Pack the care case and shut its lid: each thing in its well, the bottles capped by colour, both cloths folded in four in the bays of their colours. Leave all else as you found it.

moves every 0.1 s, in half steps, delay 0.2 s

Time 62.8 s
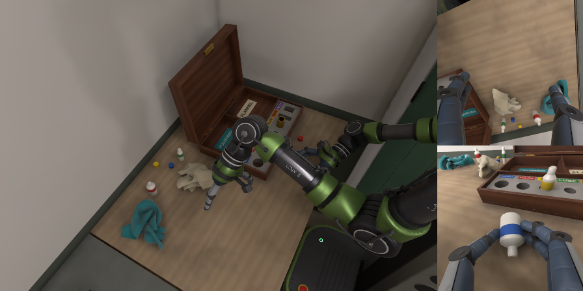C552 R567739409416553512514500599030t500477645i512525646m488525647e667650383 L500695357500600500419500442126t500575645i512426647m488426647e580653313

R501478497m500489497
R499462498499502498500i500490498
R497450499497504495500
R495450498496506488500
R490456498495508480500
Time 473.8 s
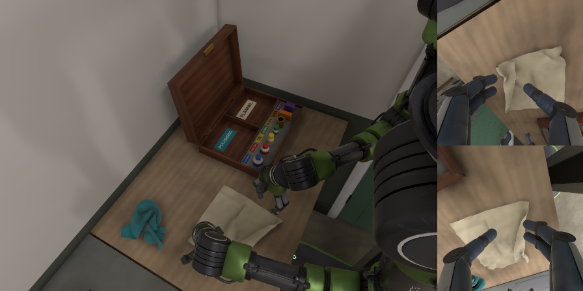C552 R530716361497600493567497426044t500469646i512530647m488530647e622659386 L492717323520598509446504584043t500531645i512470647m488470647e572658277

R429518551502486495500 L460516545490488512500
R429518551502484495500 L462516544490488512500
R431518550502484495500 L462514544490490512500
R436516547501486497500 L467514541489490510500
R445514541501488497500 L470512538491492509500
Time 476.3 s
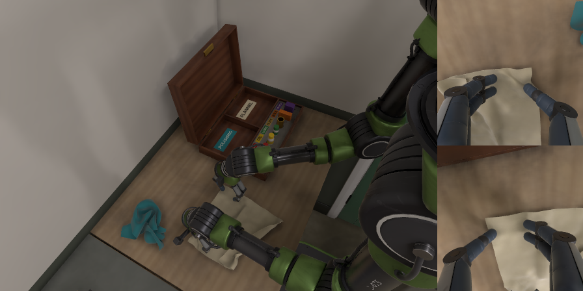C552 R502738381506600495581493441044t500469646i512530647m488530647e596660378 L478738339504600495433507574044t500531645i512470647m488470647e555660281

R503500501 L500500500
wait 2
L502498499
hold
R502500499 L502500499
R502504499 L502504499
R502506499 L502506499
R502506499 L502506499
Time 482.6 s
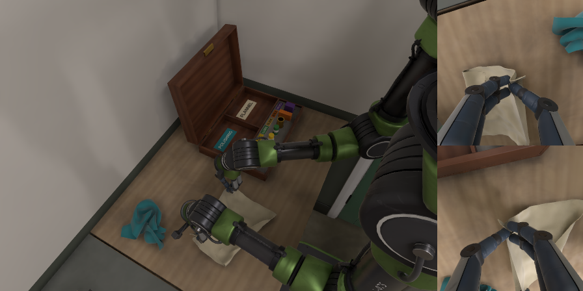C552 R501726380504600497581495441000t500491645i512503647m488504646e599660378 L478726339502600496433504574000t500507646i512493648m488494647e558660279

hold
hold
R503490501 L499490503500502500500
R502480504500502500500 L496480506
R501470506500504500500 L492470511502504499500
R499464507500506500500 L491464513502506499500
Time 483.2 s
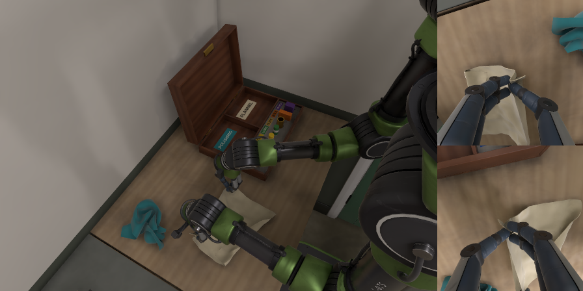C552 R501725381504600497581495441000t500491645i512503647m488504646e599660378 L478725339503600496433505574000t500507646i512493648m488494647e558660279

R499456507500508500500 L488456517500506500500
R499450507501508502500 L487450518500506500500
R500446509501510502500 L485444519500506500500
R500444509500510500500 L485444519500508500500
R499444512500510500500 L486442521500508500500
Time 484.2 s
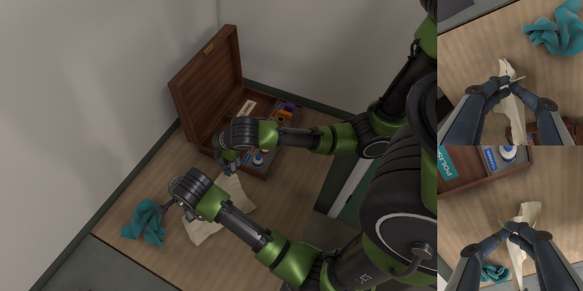C552 R500704385503600497573496432000t500491645i512503647m488504646e597660378 L471705347503600497441504580000t500507646i512493648m488494647e550660284

R499450507502508499500 L488450517500506500500
R500446509500508500500 L487446520500506500500
R500446509500510500500 L487446520500508500500
R500444509500510500500 L487444520500508500500
R499444507500510500500 L487444520500508500500
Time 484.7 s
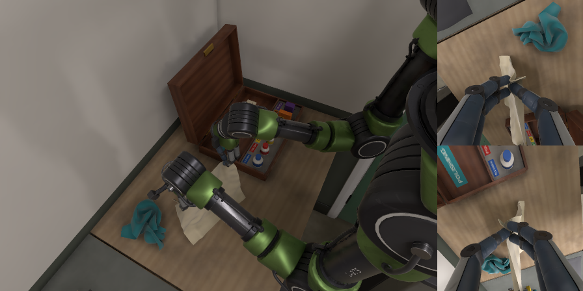C552 R500693387503600497569496427000t500491645i512503647m488504646e594659378 L468693351502600497445504583000t500507646i512493648m488494647e544660289

R498446505500508500500 L487444520501508502500
R498452505500508500500 L488450517
R498458505502506499500 L490458516502506499500
R500466504502506499500 L493466513
R501476502 L496474509500504500500
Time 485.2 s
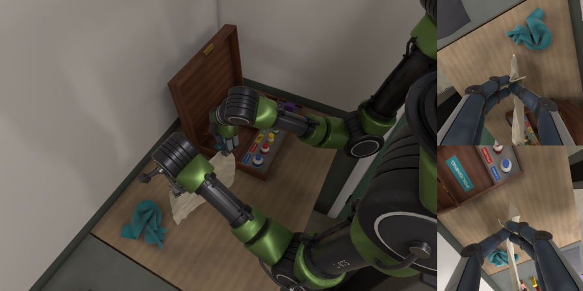C552 R499683388502600497564496423000t500491645i512503647m488504646e589659378 L465683355502600497449503586000t500507646i512493648m488494647e538659294

R501486502500502500500
L501492502
hold
hold
R502498499
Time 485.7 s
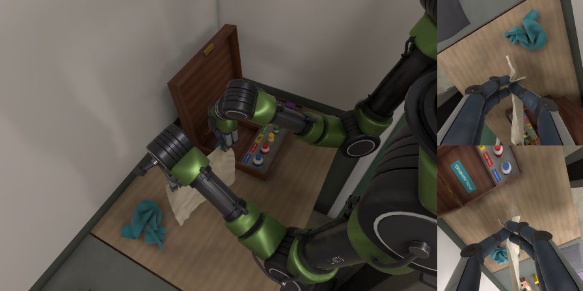C552 R499678389502600497562496421000t500491645i512503647m488504646e587658378 L464678357502600497451503587000t500507646i512493648m488494647e534658296

hold
hold
hold
hold
hold
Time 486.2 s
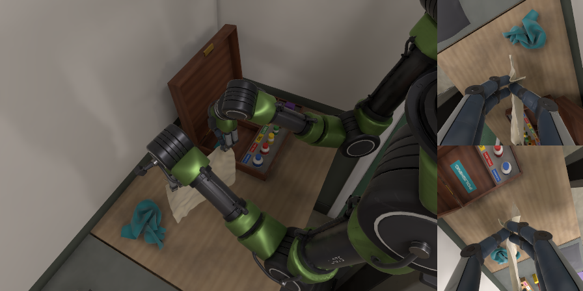C552 R499678389502600497562496421000t500491645i512503647m488504646e587658378 L464678357502600497451503587000t500507646i512493648m488494647e534658296

hold
hold
hold
hold
hold
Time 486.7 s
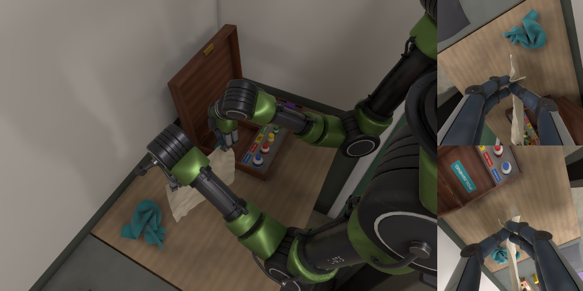C552 R499678389502600497562496421000t500491645i512503647m488504646e587658378 L464678357502600497451503587000t500507646i512493648m488494647e534658296

hold
hold
hold
hold
R505504497 L504504498
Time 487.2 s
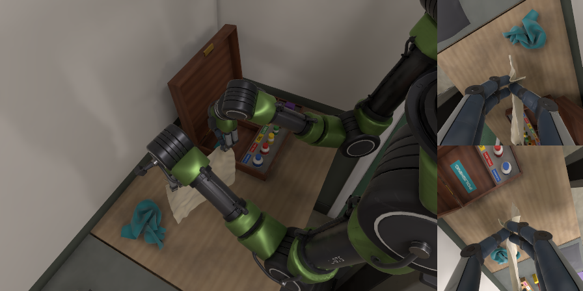C552 R499678389502600497562496421000t500491645i512503647m488504646e587658378 L464678357502600497451503587000t500507646i512493648m488494647e534658296

R507510496 L504510496
R510518493 L509518491
R511524490 L512524487500498500500
R515530486500498500500 L513530487
R516536483 L514536484
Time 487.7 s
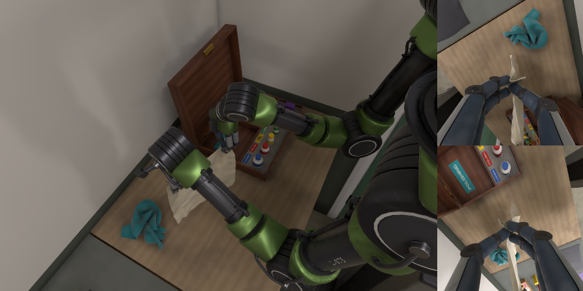C552 R499680388502600497562496422000t500491645i512503647m488504646e588658378 L464680356502600497451503587000t500507646i512493648m488494647e535658296

R519536479 L520538481500498500500
R521536479 L521536479
R522534478 L522534478
R523532475499498503500 L522532478
R526532476 L524532477
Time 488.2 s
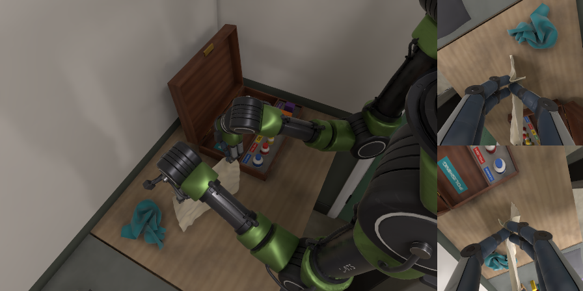C552 R503688384502600497563496422000t500491645i512503647m488504646e593659378 L468688352502600497450503587000t500507646i512493648m488494647e541659291

R526532476 L524532477
R526534476500500500500 L526532476
R524534477 L525532474
R522532478 L523532475
R522532478 L523532475
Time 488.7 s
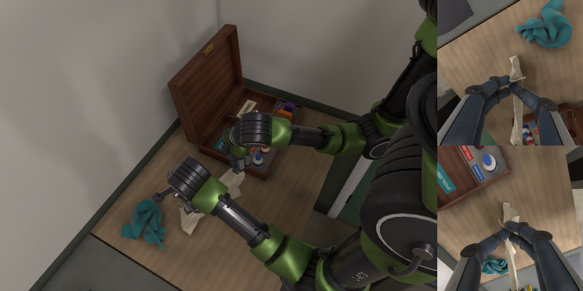C552 R508695379502600497563497422000t500491645i512503647m488504646e600660378 L473695347502600497450503587000t500507646i512493648m488494647e548660286

R523532475 L524532477
R525532474 L524532477
R525530474 L526530476
R525530474 L523530475
R526530476 L525530474
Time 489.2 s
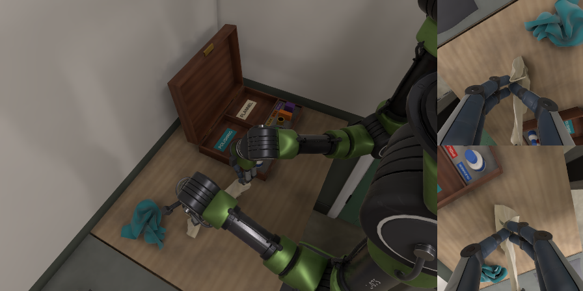C552 R512702374502600497563497422000t500491645i512503647m488504646e606660379 L477703342502600497450503587000t500507646i512493648m488494647e555660281

R525532474 L523530475
R523530475 L525532474
R523530475 L524530477
R524530477 L526530476
R523530475 L525528474
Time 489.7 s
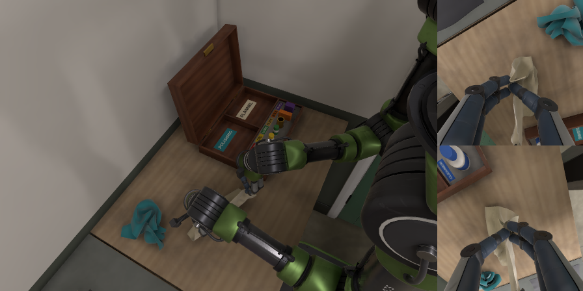C552 R517709368502600497563497422000t500491645i512503647m488504646e610660380 L482710337502600497450503587000t500507646i512493648m488494647e561659277

R523530475 L527530473
R525530474 L527530473
R527530473 L527530473
R527530473 L525528474
R523528475 L521526476
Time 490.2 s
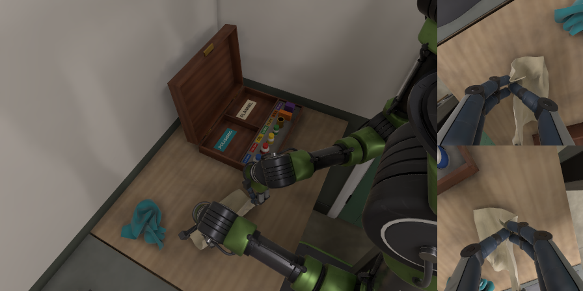C552 R522716363502600497563497422000t500491645i512503647m488504646e613660381 L487716331502600497450503587000t500507646i512493648m488494647e568658273

R519524479 L519524479
R514518484 L516520483
R513512489 L512514487
hold
R505502497
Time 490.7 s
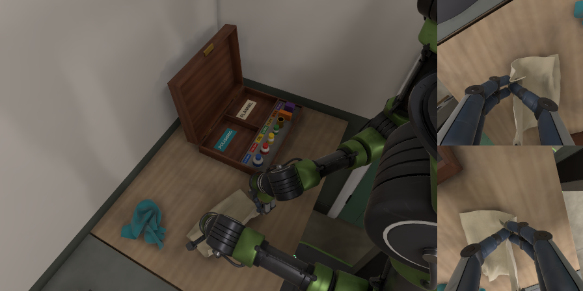C552 R526722358502600497563497422000t500491645i512503647m488504646e614660382 L491722327502600497450503587000t500507646i512493648m488494647e573657271

hold
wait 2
R497500504 L499500503
R495500507500498500500 L496500506500498500500
R490500512500496500500 L492500511500496500500
R486500516500494500500 L488500513500494500500
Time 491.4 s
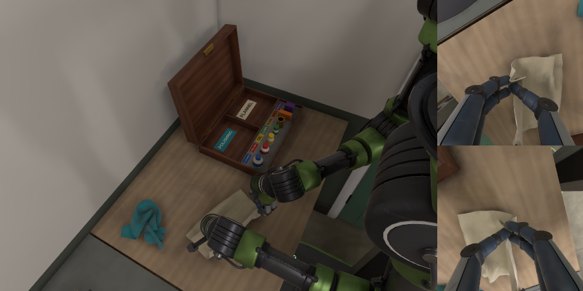C552 R527722358502600497563497422000t500491645i512503647m488504646e615660383 L492723326502600497450503587000t500507646i512493648m488494647e574657271

R481502521500494500500 L484502517500494500500
R479502521500494500500 L480502519500494500500
R479506524 L479504521
R479508524 L479506521501496502500
R479510524501498502500 L478510522
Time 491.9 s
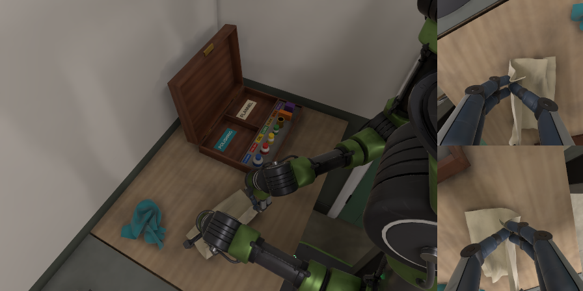C552 R523723362502600497566496425000t500491645i512503647m488504646e613660382 L488723330502600497447504584000t500507646i512493648m488494647e570658272

R479510524 L478512522
R480512523 L479514524
R480514523 L480514523
R482518522 L481516521
R483520520 L483518520
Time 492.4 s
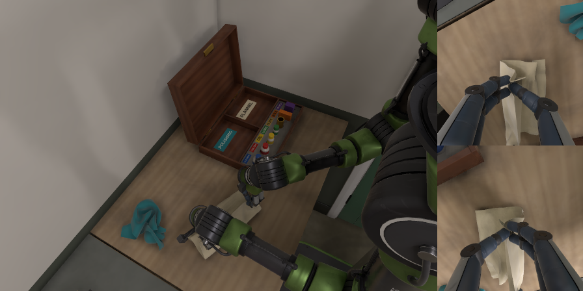C552 R518725367502600497567497426000t500491645i512503647m488504646e611660380 L483726335502600497445503584000t500507646i512493648m488494647e565659275

R485522519 L483520520
R485522519 L485520519
R487524518 L486524516
R487524515 L487526515
R490526512 L490526512
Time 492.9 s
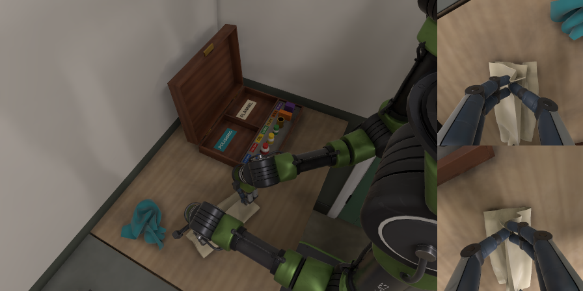C552 R514730371502600497567497426000t500491645i512503647m488504646e608660379 L479730339502600497445503584000t500507646i512493648m488494647e559660278

R492522511 L491522509
R496518509 L495518507
R496512506 L497512504
L499506503
hold
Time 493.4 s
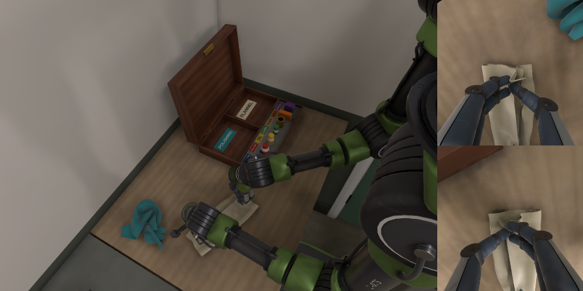C552 R512735374502600497567497426000t500491645i512503647m488504646e605660379 L477735342502600497445503584000t500507646i512493648m488494647e555660281

R502500499
L502500499
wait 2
R505494497 L504494496
R508488494 L510488493
R513482487 L514480488
R518476482 L519474484
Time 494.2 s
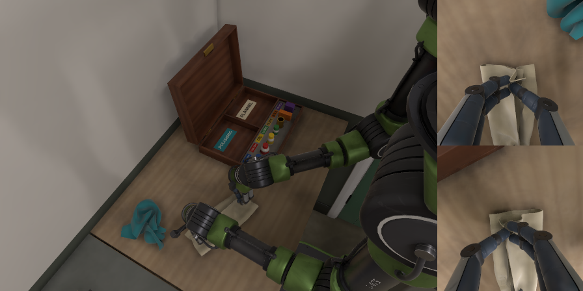C552 R511736374502600497567497426000t500491645i512503647m488504646e605660379 L476736342502600498445503584000t500507646i512493648m488494647e555660281

R522470478 L522470478
R525466474 L523466475
R528468471499500498500 L529470472
R530472467 L530474471
R534478465 L535478467
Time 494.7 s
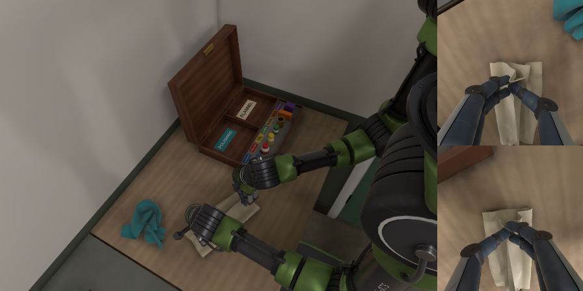C552 R515731371501600497567497426000t500491645i512503647m488504646e608660379 L480731338502600498445503584000t500507646i512493648m488494647e560660278

R534480465 L534480465
R534484465 L536482464
R536486464 L536486464
R536494464 L536492464
R536502464 L536500464
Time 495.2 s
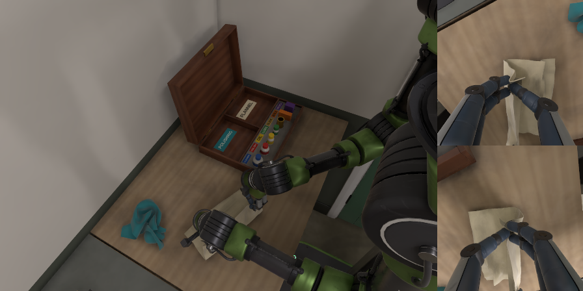C552 R521726364502600497567497426000t500491645i512503647m488504646e613660381 L486726332502600498445503584000t500507646i512493648m488494647e568658273

R536506464 L537506462
R535508462 L537510462
R535512462 L535512462
R534516465 L534516465
R530518470 L531518469
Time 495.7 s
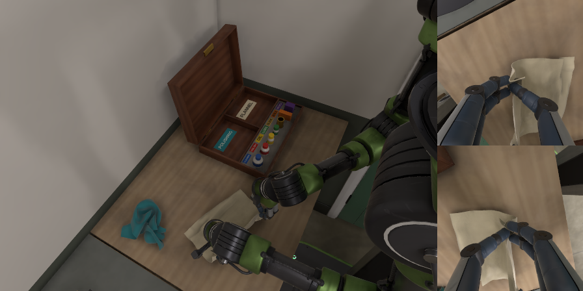C552 R528726356502600497567497426000t500491645i512503647m488504646e615660383 L494726324502600498445503584000t500507646i512493648m488494647e578655269

R525518474 L525518474
R521516480 L520516481
R515512486 L513512487
R510508493 L509506491
hold
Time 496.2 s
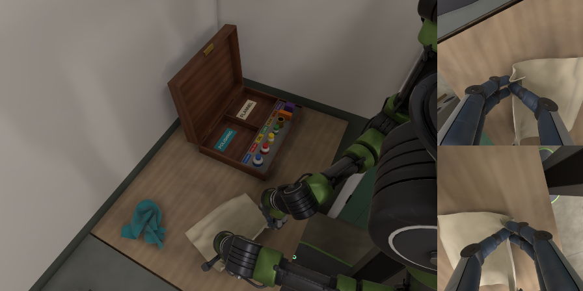C552 R535729349502600497567497426000t500491645i512503647m488504646e616660385 L500730317501600498445503584000t500507646i512493648m488494647e585653268

L502500499
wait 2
R499496503 L497496504
R494494505 L495494507
R490490512 L490490512
R486486516 L486486516
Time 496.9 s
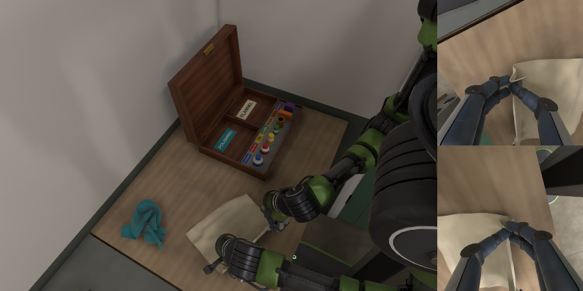C552 R536730348502600497567496426000t500491645i512503647m488504646e616660385 L501730315502600498445503584000t500507646i512493648m488494647e586652268

R483482520 L481482521
R480482523 L479480524
R477482525 L477482525
R476484528 L478486527
R474490529 L476492528
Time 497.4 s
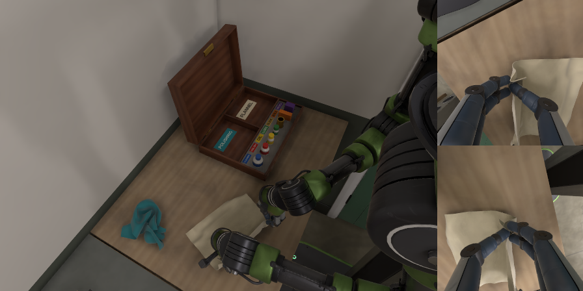C552 R533727351503600497567496426000t500491645i512503647m488504646e616660384 L498727319502600498445503584000t500507646i512493648m488494647e582654268

R474496529501500502500 L474496529
R472500529 L474500529
R472502529 L474500529
R474506529 L474504529
R476510528 L476508528
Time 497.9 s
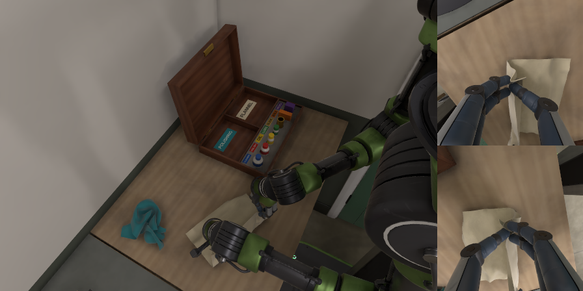C552 R527726358502600497567496426000t500491645i512503647m488504646e615660383 L492726325502600497445503584000t500507646i512493648m488494647e575656270

R477514525 L475512526
R477516525 L477516525
R479518524 L477518525
R479520526 L477520525
R481522525 L479522524
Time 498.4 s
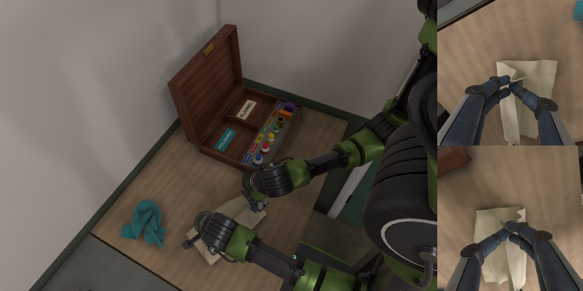C552 R522728363502600497567496426000t500491645i512503647m488504646e612660381 L487728331502600497445503584000t500507646i512493648m488494647e568658274

R482524522 L481524521
R485524519 L484524517
R487522515 L485522514
R491516513 L488518513
R493512508 L494512510
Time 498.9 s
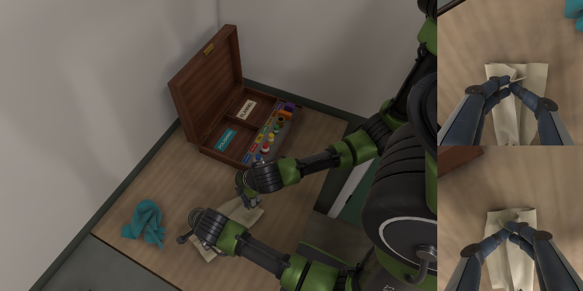C552 R516733369502600497567496426000t500491645i512503647m488504646e609660379 L482733336502600497445503584000t500507646i512493648m488494647e561659277

hold
R499502503 L501502502
hold
hold
hold
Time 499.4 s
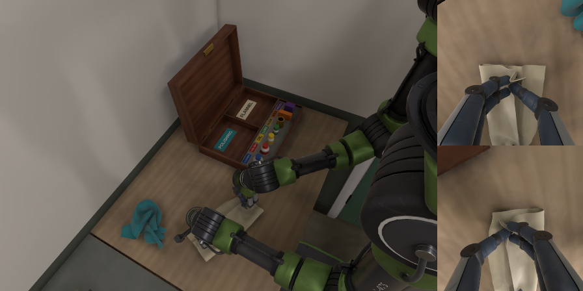C552 R515736371502600497567497426000t500491645i512503647m488504646e607660379 L480736338502600498445503584000t500507646i512493648m488494647e559660279

R504504498 L502502499
R507510496 L501508497
R509512496 L501512497
R509512496 L499512498
L502508499
R504504498
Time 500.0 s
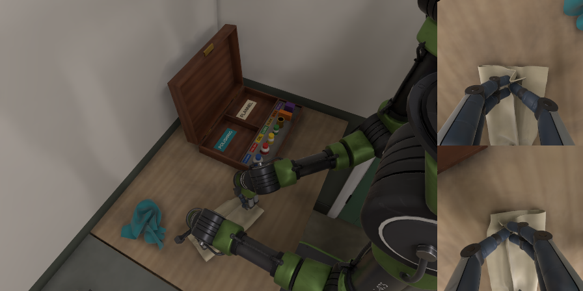C552 R515737370502600497567497426000t500491645i512503647m488504646e607660379 L480737338502600498445503584000t500507646i512493648m488494647e558660279

hold
hold
hold
Rt500507497i500494497m500496498 L495500507t500492496i500508496m500507497
Rt500498499i500504499m500505500 L486500516t500501498i500499498m500497499
Rt500485500i500518500m500518501 L481500521t500516500i500485499m500483500
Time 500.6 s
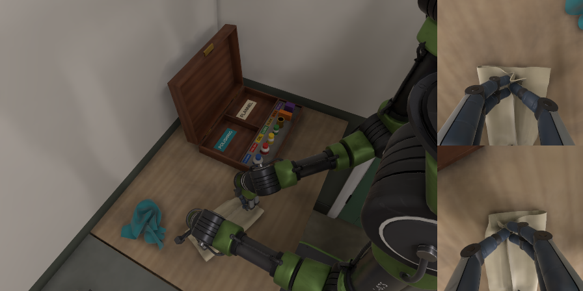C552 R516738370502600497567497426000t500491645i512503647m488504646e607660379 L480738338502600498445503584000t500507646i512493648m488495647e558660279

Rt500478501i500524500m500525501 L481500521t500523500i500478499m500476500
Ri500522500m500521500 L487498515i500480500m500479500
Rt500490500 L494498510t500511500
Lm500495500
hold
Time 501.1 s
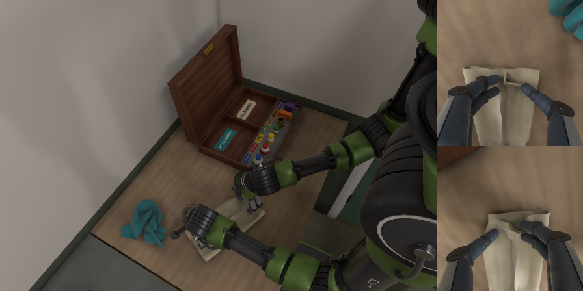C552 R516738370502600497567497426039t500471646i512526647m488527647e607660379 L476738342502600498445503584039t500529645i512473646m488473647e554660282

hold
hold
R502492499 L500492500
R502482499 L500482500
R502470499 L502470499
R502460499 L502460499
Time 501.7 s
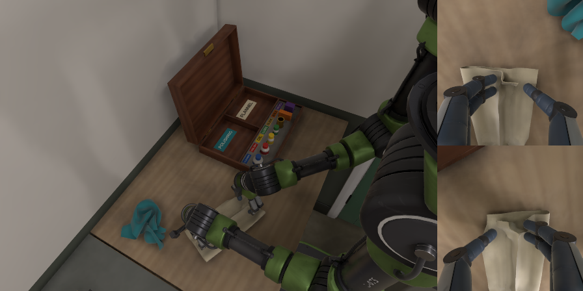C552 R516738370502600497567497426044t500469646i512530647m488530646e607660379 L476738342502600498445503584044t500531646i512470646m488470647e553660282

R502446499 L502444499
R504436498 L502434499
R504430500 L502428499
R503430501 L502430499
R501438502 L500438500
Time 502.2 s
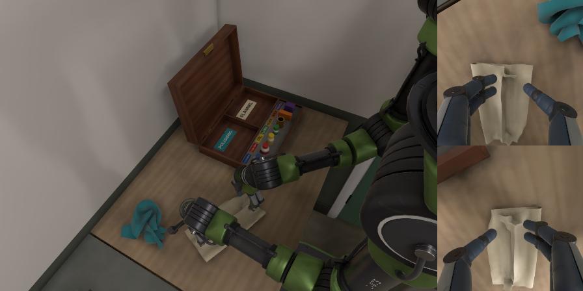C552 R516729370502600497567497426044t500469646i512530647m488530646e609660380 L476729342501600498445503584044t500531646i512470646m488470647e555660281

R500450500 L502450499499500498500
R502468499 L502468499
hold
hold
hold
